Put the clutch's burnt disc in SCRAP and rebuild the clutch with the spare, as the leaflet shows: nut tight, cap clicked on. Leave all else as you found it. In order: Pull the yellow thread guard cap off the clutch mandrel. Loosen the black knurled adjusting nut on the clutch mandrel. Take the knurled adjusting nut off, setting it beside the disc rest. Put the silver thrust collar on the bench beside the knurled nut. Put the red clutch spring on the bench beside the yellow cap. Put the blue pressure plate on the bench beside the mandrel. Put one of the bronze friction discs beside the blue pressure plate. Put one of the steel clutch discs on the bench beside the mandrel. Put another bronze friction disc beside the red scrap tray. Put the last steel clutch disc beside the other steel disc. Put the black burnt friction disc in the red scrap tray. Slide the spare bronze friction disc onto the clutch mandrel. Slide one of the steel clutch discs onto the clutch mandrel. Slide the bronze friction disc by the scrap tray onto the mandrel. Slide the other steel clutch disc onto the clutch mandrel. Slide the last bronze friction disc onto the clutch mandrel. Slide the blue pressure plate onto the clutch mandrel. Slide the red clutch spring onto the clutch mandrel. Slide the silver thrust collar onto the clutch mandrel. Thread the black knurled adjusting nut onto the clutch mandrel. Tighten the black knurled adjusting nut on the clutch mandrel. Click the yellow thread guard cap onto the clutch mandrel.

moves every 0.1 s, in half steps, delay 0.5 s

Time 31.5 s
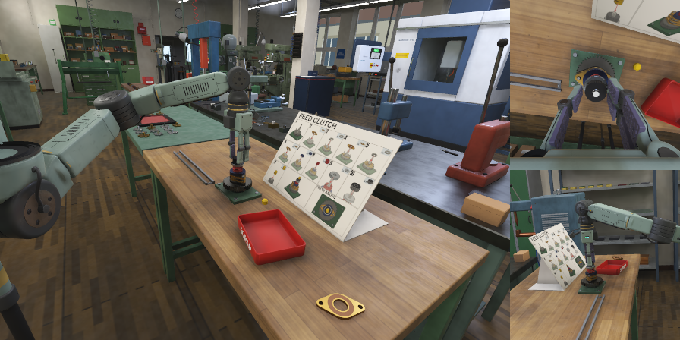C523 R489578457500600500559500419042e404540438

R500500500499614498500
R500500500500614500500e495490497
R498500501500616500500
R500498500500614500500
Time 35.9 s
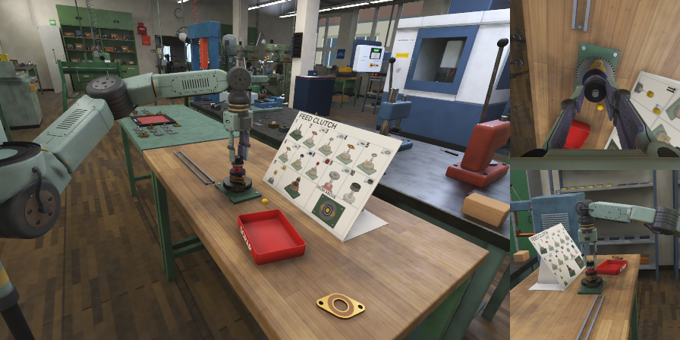C523 R489578457500600500566500575034e403531435

hold
R499498502500516500510
R499498502500536500508
R499498502500570500500
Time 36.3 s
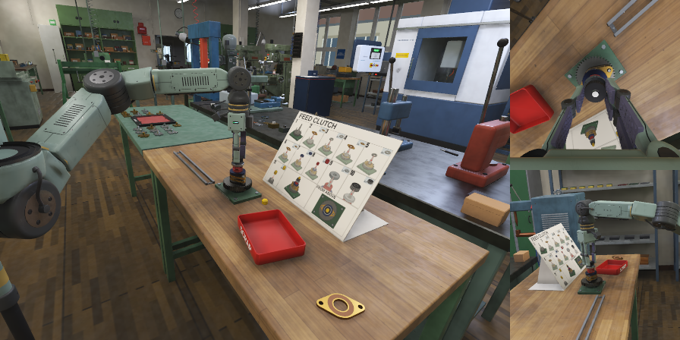C523 R489578457500600500510500599034e403526432

R500500500500598500500
R502500499500612500500
R500502500500614500500
R500500500500614500500
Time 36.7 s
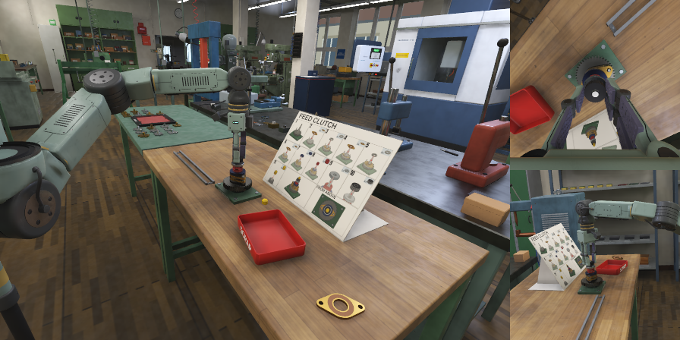C523 R489577457500600500517500599036e403526432

R499502498500614500500
R502500499500614500500
R500500500500612500500
R500500500500616500500
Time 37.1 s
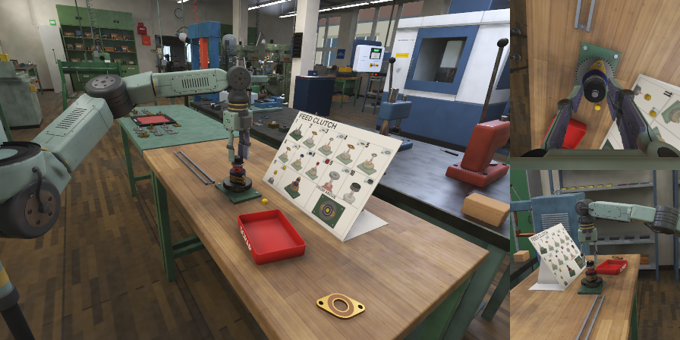C523 R489577457500600500576500565042e403530434

R500502500502614499500
R500500500500612500500
R500500500500614500500
R500500500500612500500
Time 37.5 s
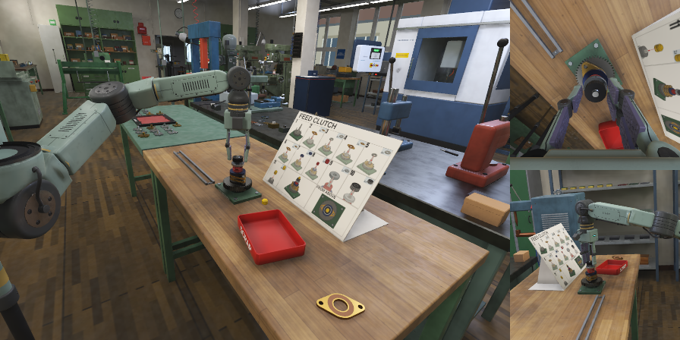C523 R489577457500600500599500489042e403534436

R502500499500612500500
R500502500500612500500
R500500500500614500500e498502501
R500500500500612500500
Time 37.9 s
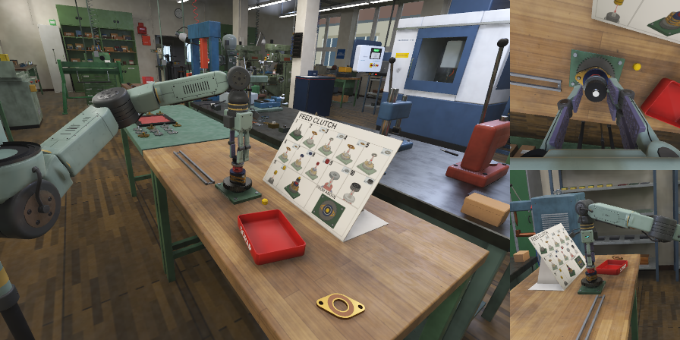C523 R489577457500600500559500419042e404538438

R500500500500614500500
R500502500500614500500
R500500500500614500500e499494498
R500500500500614500500e494484495
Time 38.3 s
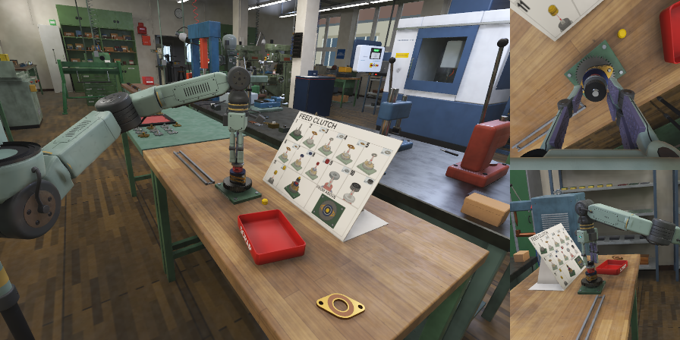C523 R489578457500600500481500402042e405541439

R500498500500614500500
R500500500500614500500
R500500500500616500500
R500502500500612500500e497492497
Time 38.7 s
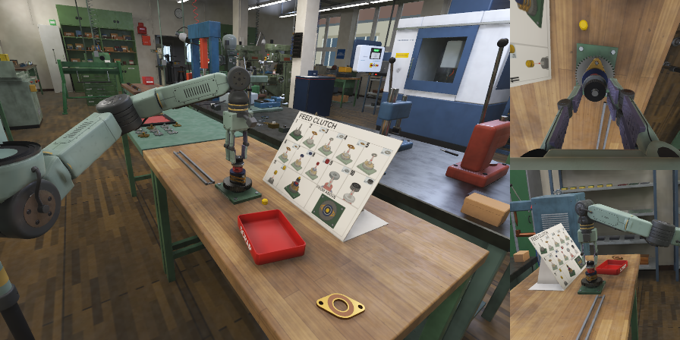C523 R489578457500600500415500447042e405543439

R500500500500608500500
R500498500500568500500
R500500500500528500500
R500502500500504500500
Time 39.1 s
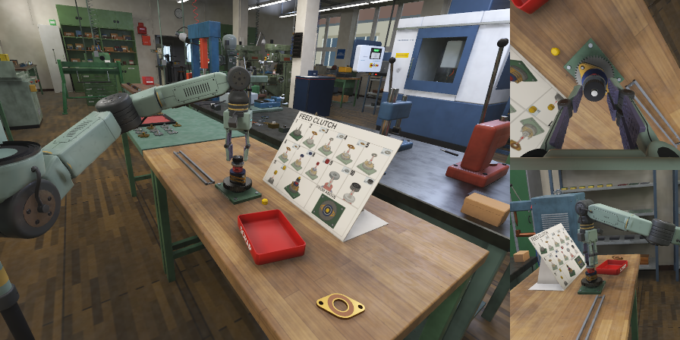C523 R489577457500600500403500526042e405542439

hold
hold
hold
R500500500500484500486
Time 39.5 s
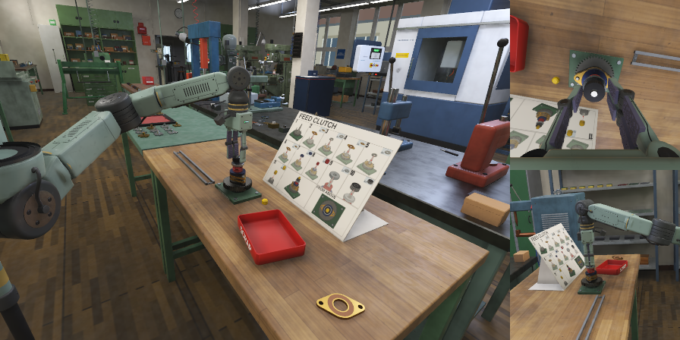C523 R489577457500600500436500577042e405541439

R500498500500464500500
R500498500500432500500
R501498502500402500500
R499498502500388500500
R499498502500384500500
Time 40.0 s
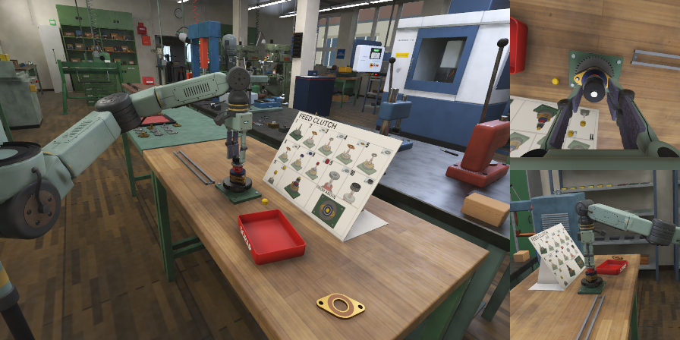C523 R489578457500600500435500576042e404542439

R499498502500384500500
R499498502500384500490e495472491
R499496502500386500500
R499496502501382502500
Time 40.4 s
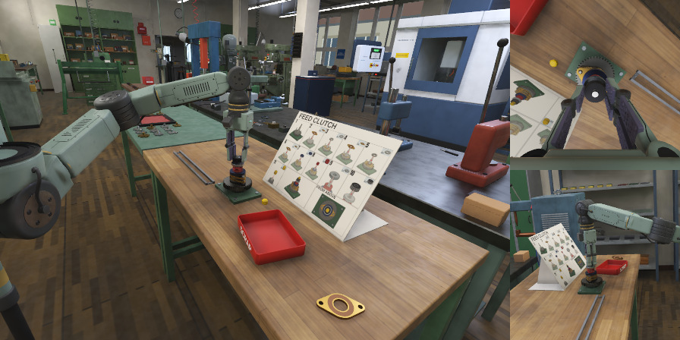C523 R490578457500600500405500532034e404540438

R498496501501386502500
R498496501501386502500
R498496501500386500500e499490496
R498496501500386500500e500500500
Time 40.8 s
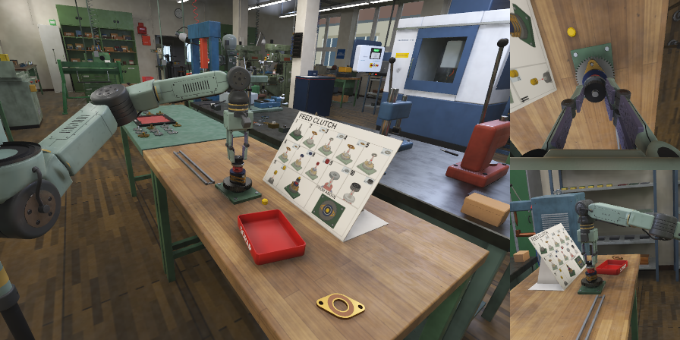C523 R490577457500600499412500452034e404536437

R498496501500386500500
R498496501500386500500e502500499
R498494501498384501500
R498494501498386501500e502498499
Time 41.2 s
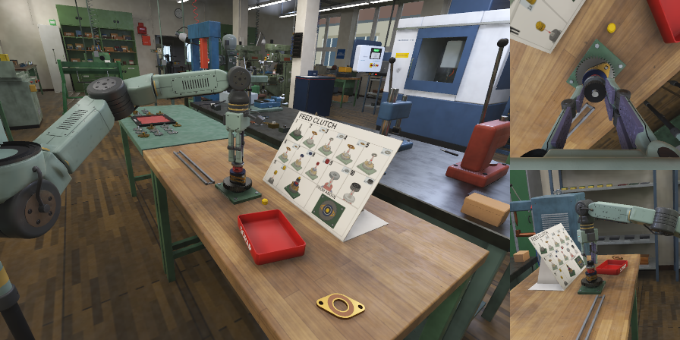C523 R490577457500600500476500403034e403531435

R498494501500384500500e501504502
R498494501500388500500
R500494500500386500500e500500500
R500498500500386500500e501504502
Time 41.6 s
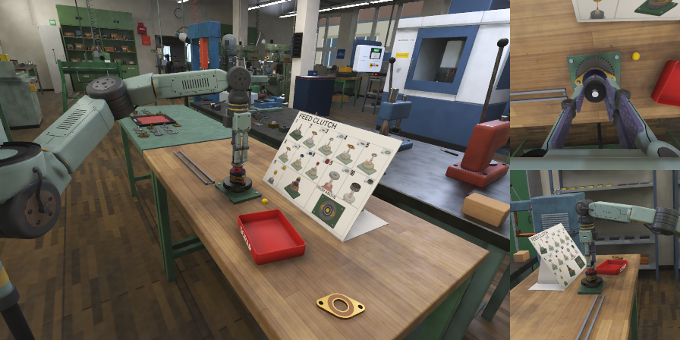C523 R490577457500600500554500416034e403531435

R500500500500386500500
R500500500500388500500e501496498
R500498500500386500500e501502502
R500500500500388500500
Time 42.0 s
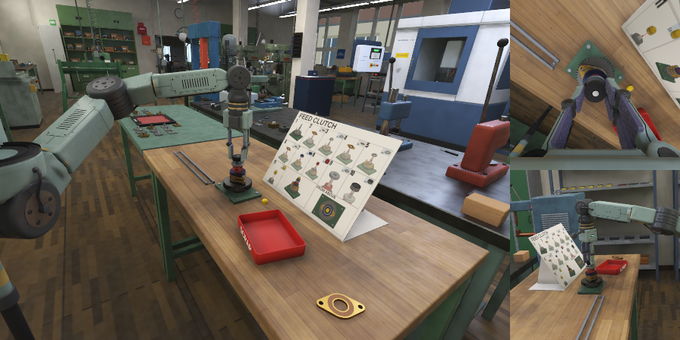C523 R489576457500600500599500484034e403531435

R500498500500384500500
R500498500500392500500
R500498500500430500500
hold
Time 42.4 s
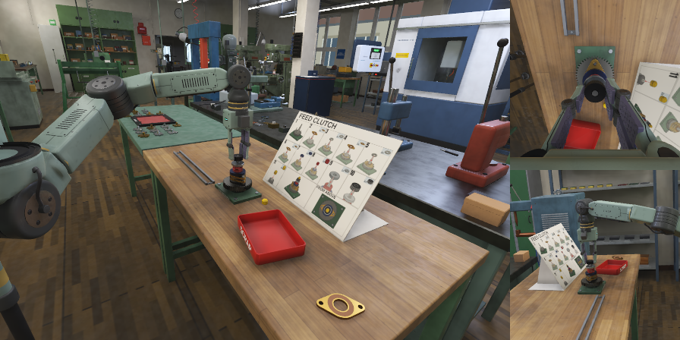C523 R489576457500600500579500561034e403530435

R500500500500496500500
hold
hold
R500482500500500500504
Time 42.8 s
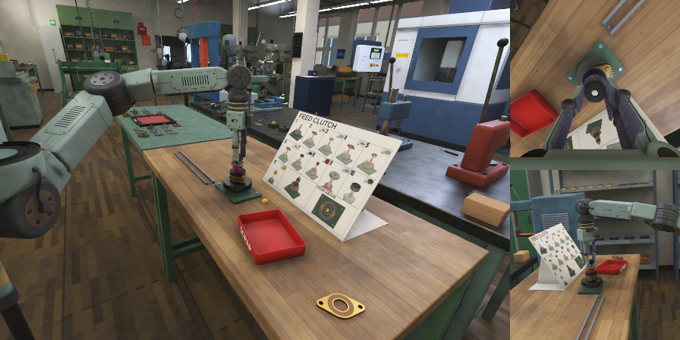C523 R489576457500600500514500599034e403528433

R499464502500502500500
R496456507500504500500
R493462519500508500500
R483488541500518500500
R472512565500530500500
